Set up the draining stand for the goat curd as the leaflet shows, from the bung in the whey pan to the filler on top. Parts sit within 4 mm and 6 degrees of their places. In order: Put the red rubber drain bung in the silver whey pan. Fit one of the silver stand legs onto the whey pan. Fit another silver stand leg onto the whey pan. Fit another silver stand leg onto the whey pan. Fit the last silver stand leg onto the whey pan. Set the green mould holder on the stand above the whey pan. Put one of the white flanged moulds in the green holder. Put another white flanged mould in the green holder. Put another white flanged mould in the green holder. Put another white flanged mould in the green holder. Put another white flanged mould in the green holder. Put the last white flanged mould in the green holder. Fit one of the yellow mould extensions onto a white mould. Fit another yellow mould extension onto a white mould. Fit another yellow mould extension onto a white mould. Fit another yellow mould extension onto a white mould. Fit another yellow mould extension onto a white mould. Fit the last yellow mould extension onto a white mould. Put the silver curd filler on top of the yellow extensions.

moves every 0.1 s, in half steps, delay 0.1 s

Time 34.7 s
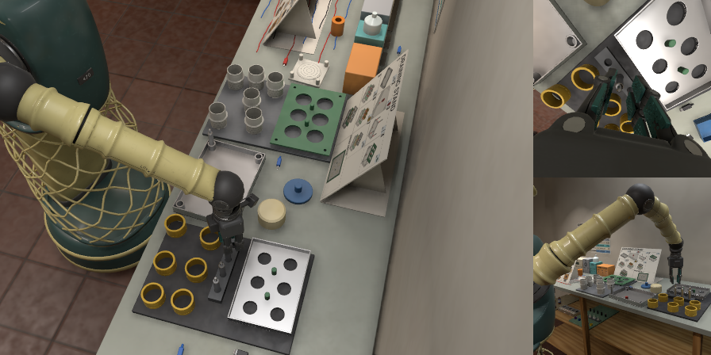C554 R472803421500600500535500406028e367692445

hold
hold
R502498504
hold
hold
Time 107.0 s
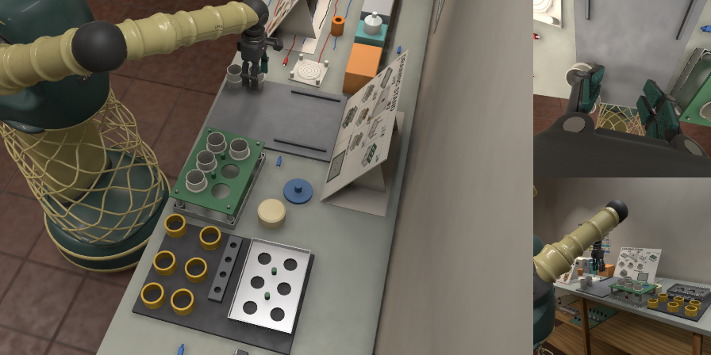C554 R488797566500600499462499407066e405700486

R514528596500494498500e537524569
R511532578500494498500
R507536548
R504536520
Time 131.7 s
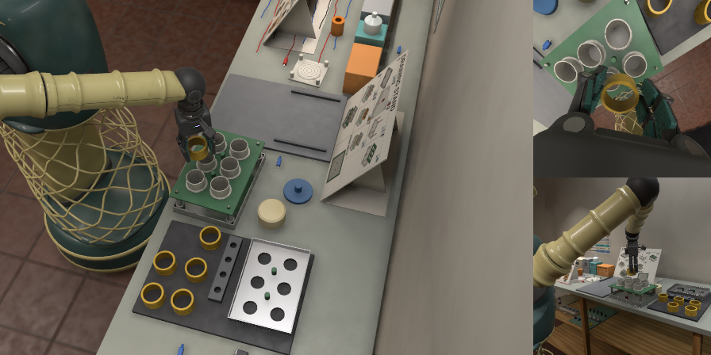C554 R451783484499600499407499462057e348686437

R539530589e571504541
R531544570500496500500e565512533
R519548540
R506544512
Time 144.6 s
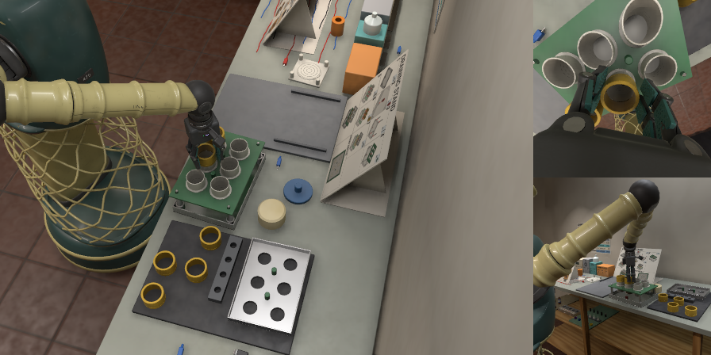C554 R454799488500600500409500458056e356691438

R500508500
R500508500
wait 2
R500504500
R498500500500502502514
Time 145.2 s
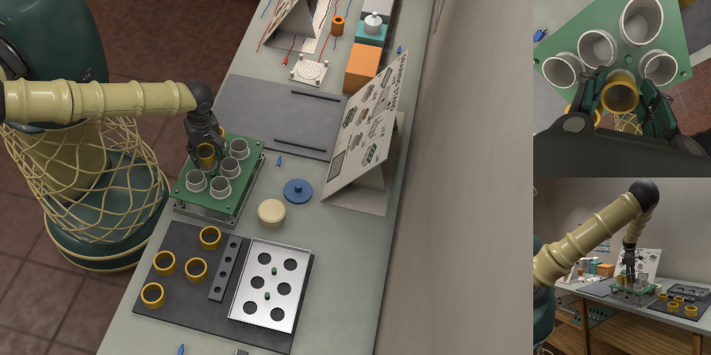C554 R453799488501600500409501458056e356691438

R498500500500502502509
R500498500
hold
hold
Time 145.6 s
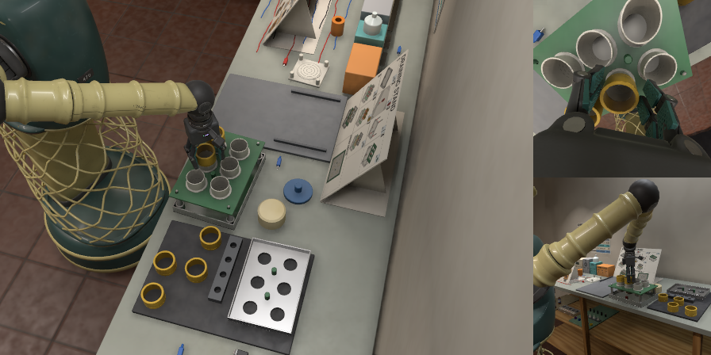C554 R453799488500600500409500459065e356691438

hold
R500474500e490496496
R498450494e478488496
R490446472e462486491
R481458446500498500505e452494479
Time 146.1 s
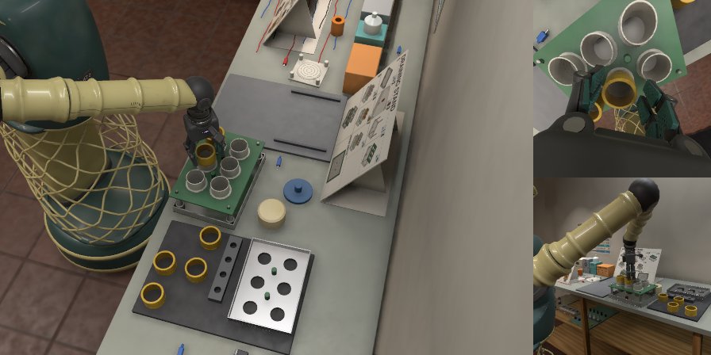C554 R453794487500600500409500459065e354689437

R477478418e443508467
R472496400500500500500e439518459
R468508395e439526457
R466512395e441526461
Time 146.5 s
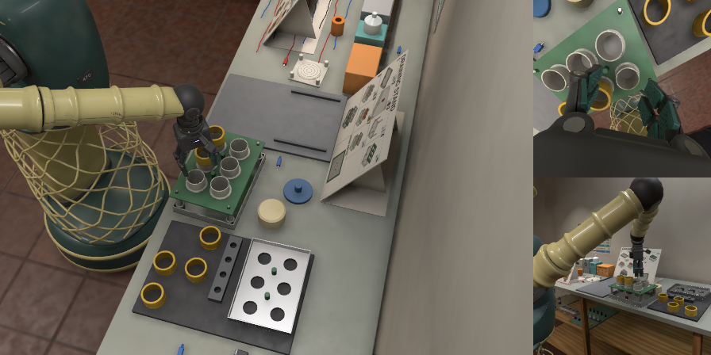C554 R448789471500600501409501458070e342691431

R464518397e443528463
R464520397e445530465
R464524397e447530469
R464528397e452532471
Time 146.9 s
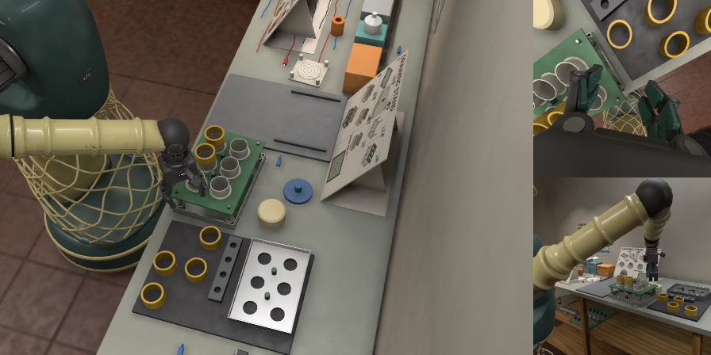C554 R441792448500600501409501458070e330697422

R466530399e456534473
R466532399e460534475
R468534401e464534477
R468534401e466534479
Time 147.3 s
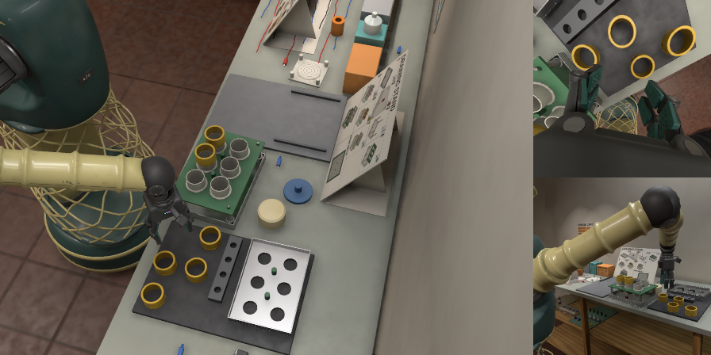C554 R434799425500600501409500458070e319705416

R466538403e470536480
R466542405e472536482
R469544413e478534484
R473544426e484530486
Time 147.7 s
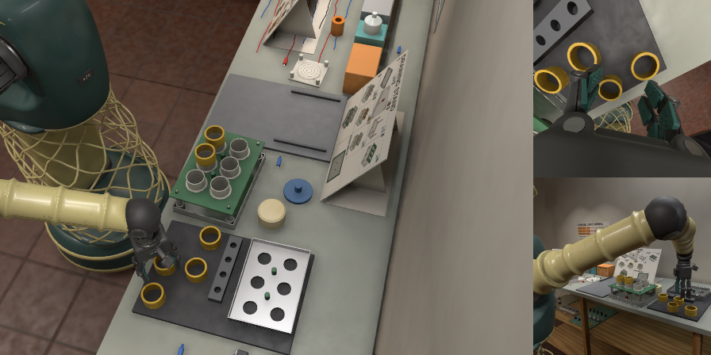C554 R427807404500600501409500458070e313713411

R483544454e494524490
R494540482e502518494
R498524496
hold
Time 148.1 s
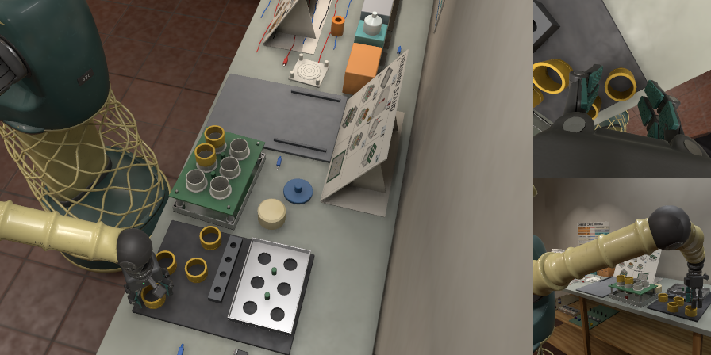C554 R423817392500600501409500458070e311719409

R500498502
hold
hold
hold
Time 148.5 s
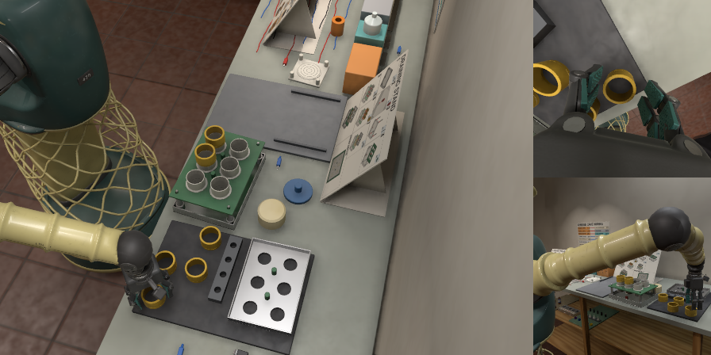C554 R423818392500600500409500458070e311719409

R502510502
R502520502
R502526500
R502522500
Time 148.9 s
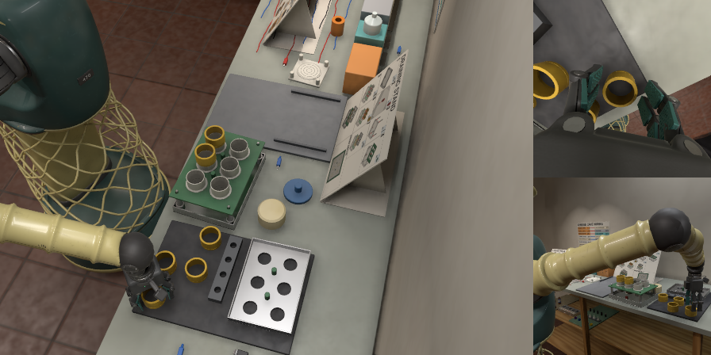C554 R423821392500600500409500458070e312719408

R500514502
R500508502
hold
hold
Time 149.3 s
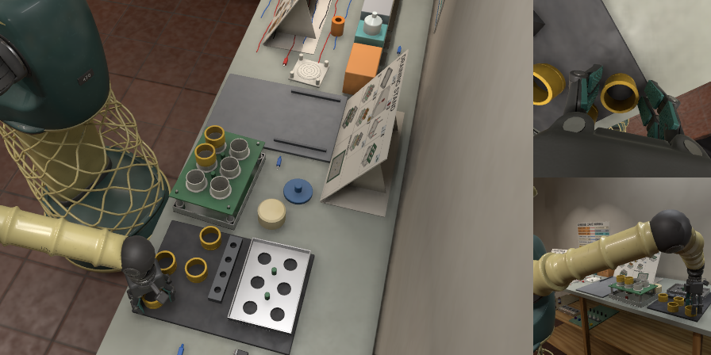C554 R423824392500600500409500458070e313721408

R500498502500500500460
R500498502500500500460
R500498502500500500460
R502500502500500500490
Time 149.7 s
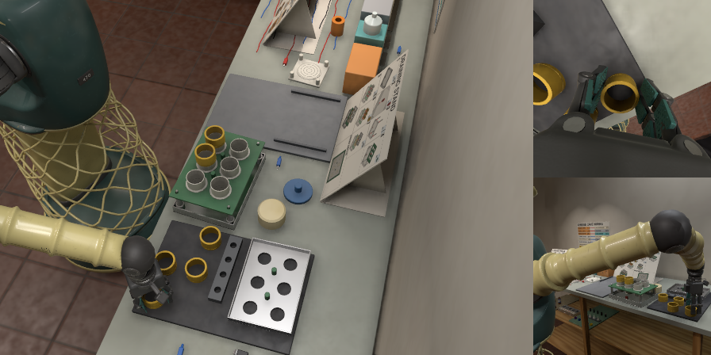C554 R423824392500600500409500458057e313721408

R502500502500500500490
R500500502500500500490
hold
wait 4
R504470504e494492502
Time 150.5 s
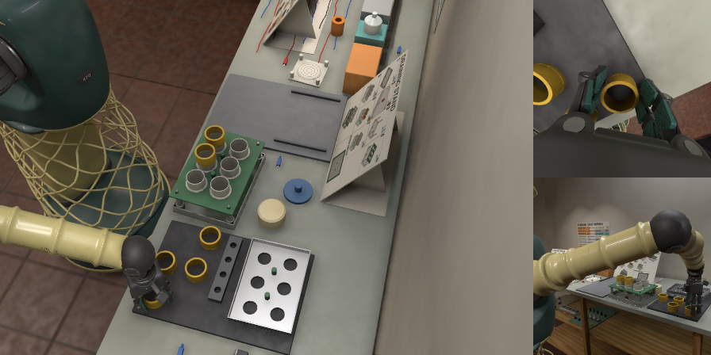C554 R423824392500600500409500458057e313721408

R506440512e490480506
R512422530e494468510
R517420552e500462514
R525426572e510458518
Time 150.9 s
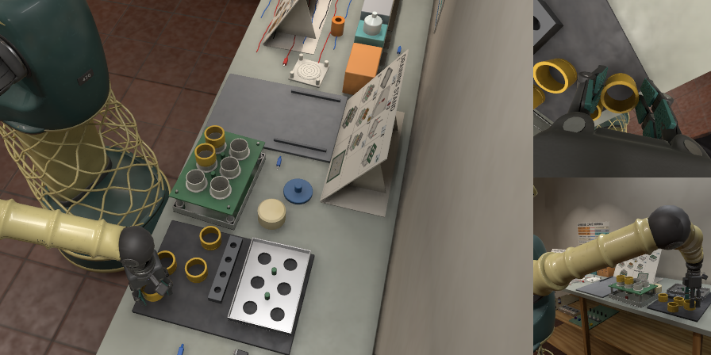C554 R424814395500600501409501458057e311717409

R527436586e516458520
R528446594e522460520
R530454598e528464520
R532462597500500500500e532466521
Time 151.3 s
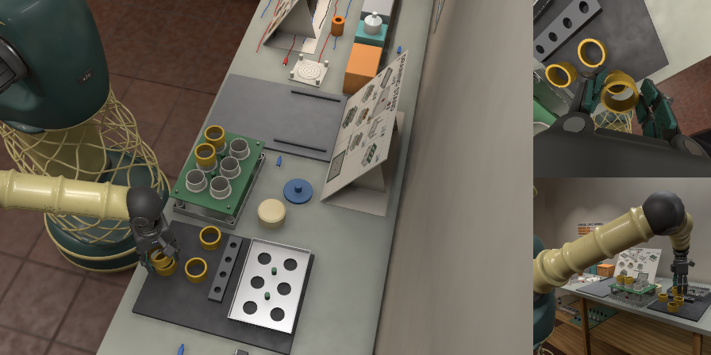C554 R430798415500600500409500458057e316706415

R534470599e538468523
R534474601e542470523
R534474599e544470525
R534478599e546470527
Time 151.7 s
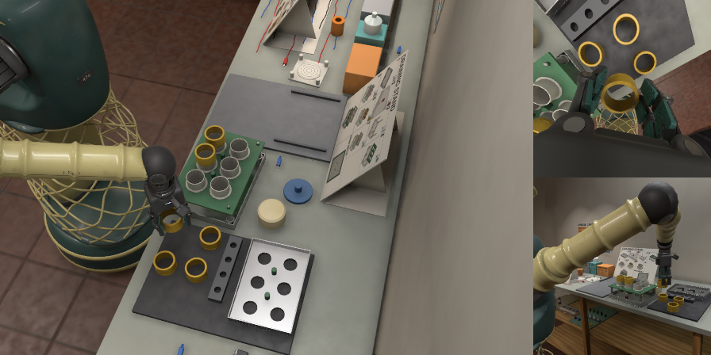C554 R436793434500600499409500459057e322700419

R534484599e550474529
R532490599e552476529
R530496596e552478529
R525504586e548484527
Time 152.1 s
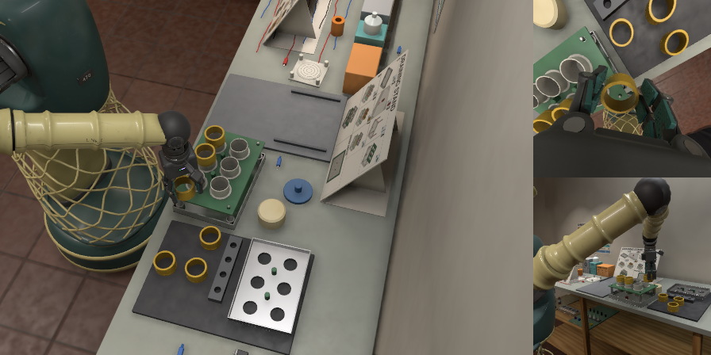C554 R443789455500600499409500459057e333694425

R521516570e544494521
R513528540e532504509
R504534516e518510500
R500524504
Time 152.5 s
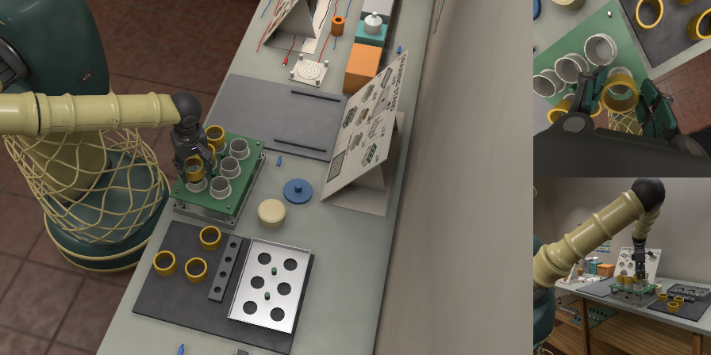C554 R447792470500600499409500459057e343692430

hold
hold
R498502500
R498506498
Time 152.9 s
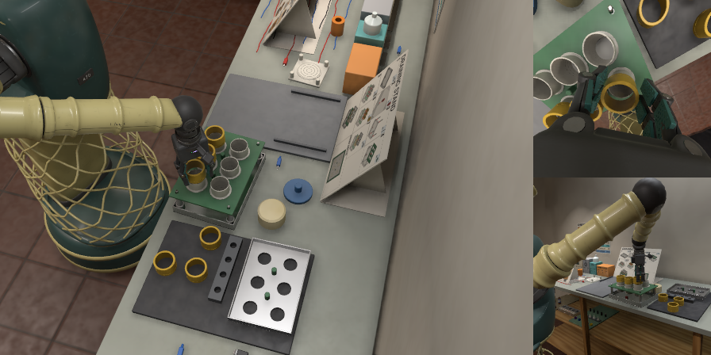C554 R447795471500600500409500458057e344693430

R498510498
R500512500
R502514502
R502512502
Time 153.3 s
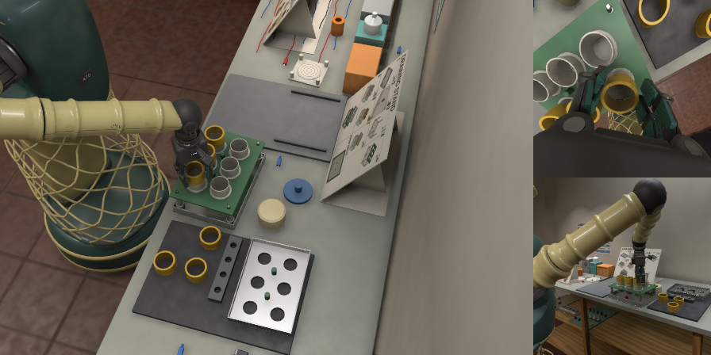C554 R447797470500600500409500458057e344693430

R500510500
R500510500
hold
hold
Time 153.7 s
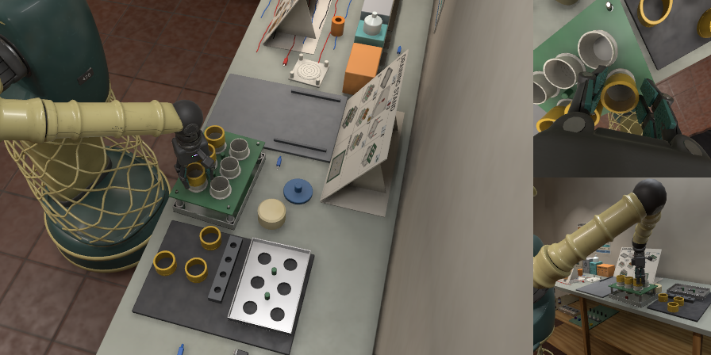C554 R447799471500600500409500458057e345694430

R500504500
R500500500500500500515
R500500500500500500508
hold
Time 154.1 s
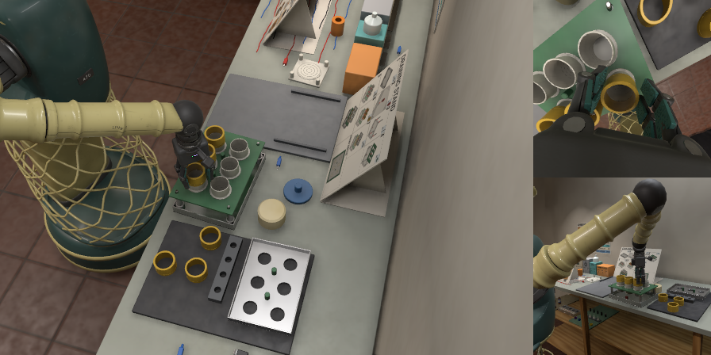C554 R447799470500600500409500458064e345694430

hold
hold
hold
R500472500e490494500
R498448496e480486500
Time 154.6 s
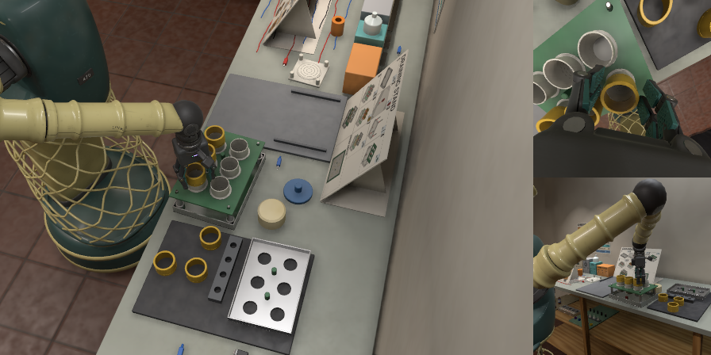C554 R447799470500600500409500458065e345694430

R492446478500496500500e470490494
R483462456500490500505e462502485
R475488430500484500500e452518473
R467508411500480500500e445530463
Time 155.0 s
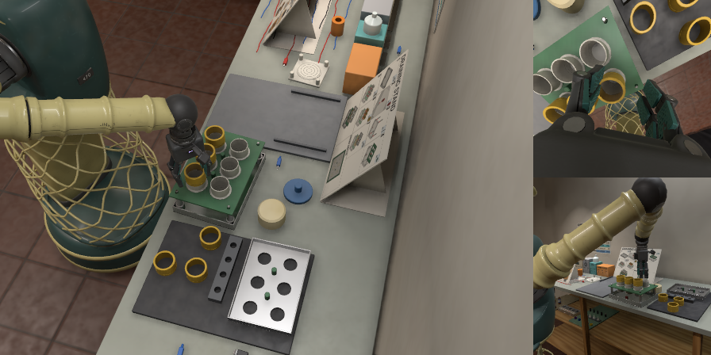C554 R445789464500600500411500454069e338692428

R464524403500480500500e447538461
R468532403498480500500e451540463
R468544405498480500500e457546467
R468552405500480502500e459546469
